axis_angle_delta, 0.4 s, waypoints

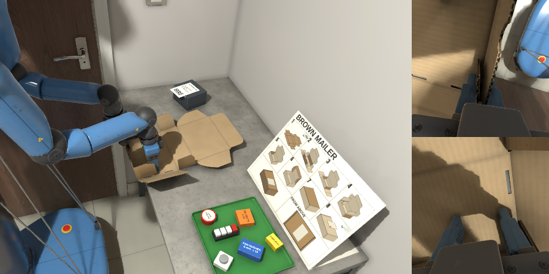R 472 -45 816, 10 0 -100, 2 -100 0, 56. L 393 91 832, 18 1 -98, -98 -5 -18, 16. Base. Camera 282 -887 1726, 32 68 -66, 93 -35 9

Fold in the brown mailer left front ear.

right position: 0.0 -0.1 -1.1; rotation: 0.38 -0.85 0.37 0.4
left position: 0.1 0.1 0.9; rotation: -0.21 0.62 -0.76 0.5; gripper: 4.0
base: 0.0 0.0 0.0
